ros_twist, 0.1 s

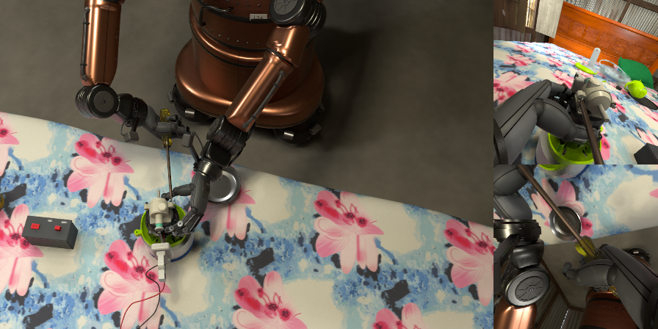R 570 -6 172, -36 93 -4, 2 -4 -100, 0, tips 29 46 96, 17 34 55, 5 33 55, -7 29 51. L 773 -6 138, 55 -76 -34, -81 -59 -1, 56, tips 12 -4 105, 18 -72 106, 3 -72 105, -11 -75 102. Camera 1172 264 1273, -44 -11 -89, -25 97 1

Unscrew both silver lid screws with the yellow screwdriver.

right_twist: {linear: {x: 0.013, y: 0.013, z: -0.007}, angular: {x: -0.03, y: -0.04, z: -0.04}}
right_gripper: {position: 0.000}
right_thumb: {thumb_x: 0.000, thumb_y: 0.000, thumb_z: 0.000}
right_index: {index_x: 0.000, index_y: 0.000, index_z: 0.000}
right_middle: {middle_x: 0.000, middle_y: 0.000, middle_z: 0.000}
right_ring: {ring_x: 0.000, ring_y: 0.000, ring_z: 0.000}
left_twist: {linear: {x: 0.000, y: 0.000, z: 0.000}, angular: {x: 0.00, y: 0.00, z: 0.00}}
left_gripper: {position: 0.041}
left_thumb: {thumb_x: 0.000, thumb_y: 0.000, thumb_z: 0.000}
left_index: {index_x: 0.000, index_y: 0.000, index_z: 0.000}
left_middle: {middle_x: 0.000, middle_y: 0.000, middle_z: 0.000}
left_ring: {ring_x: 0.000, ring_y: 0.000, ring_z: 0.000}
